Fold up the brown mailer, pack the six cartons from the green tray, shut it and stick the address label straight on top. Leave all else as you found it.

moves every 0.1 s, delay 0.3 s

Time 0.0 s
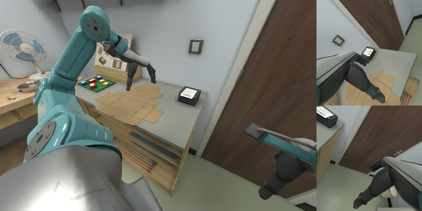C538 R563567273500600500582500557096t515488623i521606624m504606625e595517207 L482550350500600500418500443096t515512623i521394624m504394625e409551330 E555537

hold
B499502501
B497508504
B494516509
B490525514
B487532518
B484539521
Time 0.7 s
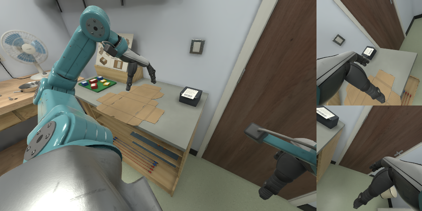C538 R563567273500600500582500557096t515488623i521606624m504606625e594517207 L482550350500600500418500443096t515512623i521394624m504394625e409551330 E555537

B482545524
B479550528
B477555531
B476559533
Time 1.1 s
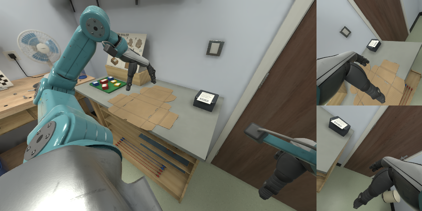C538 R563567273500600500582500557096t515488623i521606624m504606625e596517205 L482550350500600500418500443096t515512623i521394624m504394625e412551329 E555537

B475561534
B473563535
B473564535
B473563535
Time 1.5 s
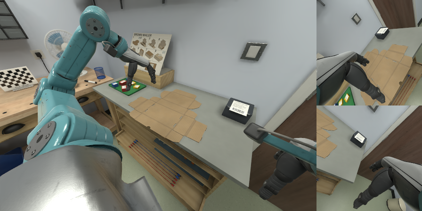C538 R563567273500600500582500557096t515488623i521606624m504606625e597517203 L482550350500600500418500443096t515512623i521394624m504394625e414551329 E555537

B474562534
B475559533
B477556532
B478552529
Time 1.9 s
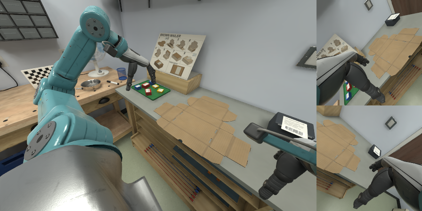C538 R563567273500600500582500557096t515488623i521606624m504606625e595517207 L482551350500600500418500443096t515512623i521394624m504394625e409551330 E555537

B480547526
B483541523
B486535520
B489528515
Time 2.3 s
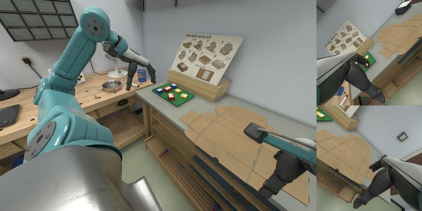C538 R563567273500600500582500557096t515488623i521606624m504606625e595517207 L483551350500600500418500443096t515512623i521394624m504394625e410551330 E555537

B492520511
B496512507
hold
hold
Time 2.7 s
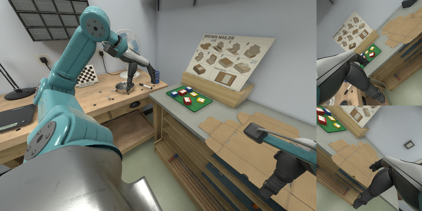C538 R563567273500600500582500557096t515488623i521606624m504606625e595517207 L483551350500600500418500443096t515512623i521394624m504394625e410551330 E555537

hold
hold
hold
hold
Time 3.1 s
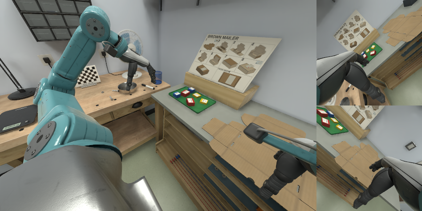C538 R563567273500600500582500557096t515488623i521606624m504606625e594517207 L482550350500600500418500443096t515512623i521394624m504394625e409551330 E555537

hold
R500499500 L500499500
R499493500e503510504 L499493500e508504506
R499485499e503517506 L499485499e514502512
R500480500e501517507 L499479499e516496512
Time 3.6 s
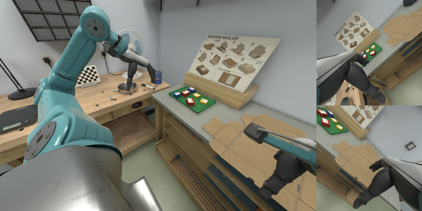C538 R563567273500600500582500557096t515488623i521606624m504606625e595517207 L482550350500600500418500443096t515512623i521394624m504394625e409551330 E555537

R500480500e499514506 L500480500e512491509
R500487500e498517506 L501486501e511494507
R501496501e498522507 L502495501e511501506
Re499516505 Le508504504
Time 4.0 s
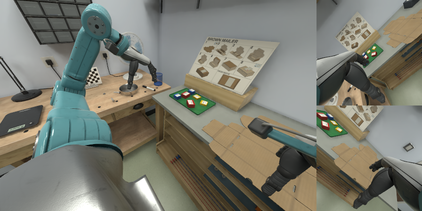C538 R565566275500600500582500557096t515488623i521606624m504606625e598530211 L484550351500600500418500443096t515512623i521394624m504394625e418556336 E555537

hold
hold
hold
hold
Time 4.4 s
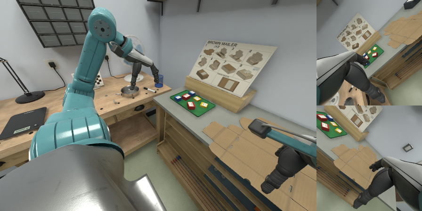C538 R566568275500600500582500557096t515488623i521606624m504606625e598539214 L486551352500600500418500443096t515512623i521394624m504394625e421559338 E555537

E491500
E469498
E437497
E405495
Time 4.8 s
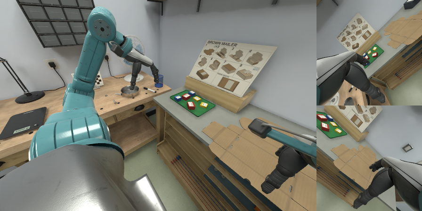C538 R566567276500600500582500557096t515488623i521606624m504606625e598539214 L485551352500600500418500443096t515512623i521394624m504394625e421559338 E555537

E378494
E363493
E359493
E369493
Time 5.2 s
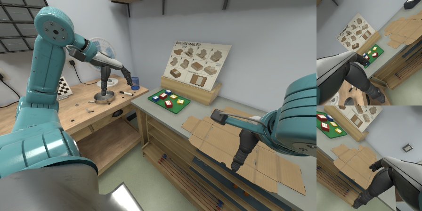C537 R545568296500600500557500582096t515488623i521606624m504606625e597539249 L443551340500600500443500418096t515512623i521394624m504394625e388560304 E535536

E390494
E422496
hold
hold
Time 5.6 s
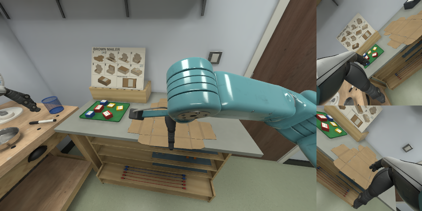C536 R505568310500600500509500600096t515488623i521606624m504606625e573540295 L395552297500600500491500400096t515512623i521394624m504394625e365560238 E505535

hold
hold
hold
hold
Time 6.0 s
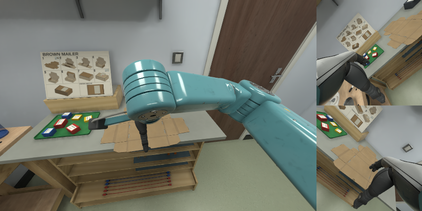C535 R488569310500600500488500599096t515488623i521606624m504606625e558540309 L383552274500600500512500401096t515512623i521394624m504394625e365560211 E493534

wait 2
L500500501
L500501502500500499500
L499503504500500497500
L499505506500500495500e501506504
L499506509500500494500e501508507
L500507511500500494500e501508508
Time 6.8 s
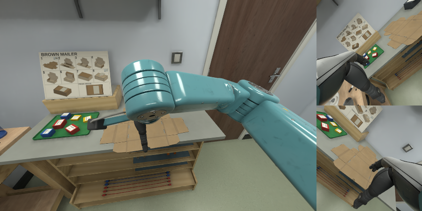C535 R488569309500600500488500599096t515488623i521606624m504606625e557540309 L383553275502600500512500401096t515512623i521394624m504394625e365561210 E493534

L500509513501501493500e502509509
L501510516501501492500e502511509
L502511519500501491500e502511511
L504512521500501490500e502510513
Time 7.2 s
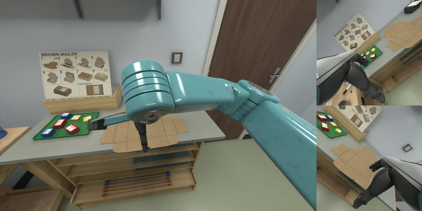C535 R488569310500600500488500599096t515488623i521606624m504606625e557540309 L383556279511599500512499401096t515512623i521394624m504394625e366564213 E493534

L506514524500502490500e503513516
L508515526500503490500e504513519
L510514529500503490500e505512522
L514515531499503491500e505511524
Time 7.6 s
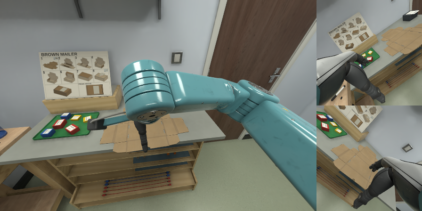C535 R488568309500600500488500599096t515488623i521606624m504606625e557540309 L385560286523597500510497401096t515512623i521394624m504394625e366567217 E493534

L517515534499504491500e506509527
L520514536498505492500e507507529
L523513537498505493500
L527513537498505495500
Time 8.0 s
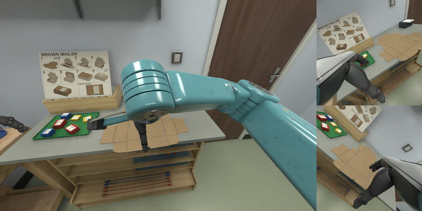C535 R488568309500600500488500599096t515488623i521606624m504606625e557540309 L391566300538592496503494400096t515512623i521394624m504394625e369573229 E493534

L529512537498505496500e509501531
L531511536498506498500e508495530
L532510534498506500500e508490530
L532509533498505502500e510489530
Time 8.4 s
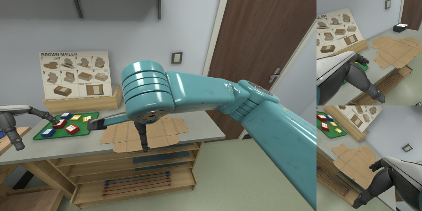C535 R488569309500600500488500599096t515488623i521606624m504606625e557540309 L402572316545589489495490401096t515512623i521394624m504394625e372573243 E493534

L531508531499504504500e511487530
L529508529499504505500e510485527
L526507527499504506500e510482526
L522506525499503508500e510479524
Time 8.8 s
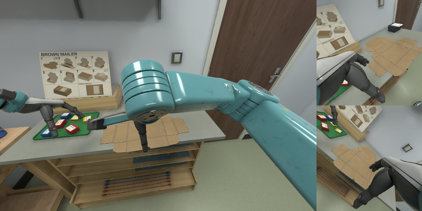C535 R488569310500600500488500599096t515488623i521606624m504606625e557540309 L416576329541589482487486402096t515512623i521394624m504394625e377569256 E493534

L519505523500502509500e510478521
L515504521501502510500e510478518
L510503519501501511500e510478516
L506501518501500511500e509479513
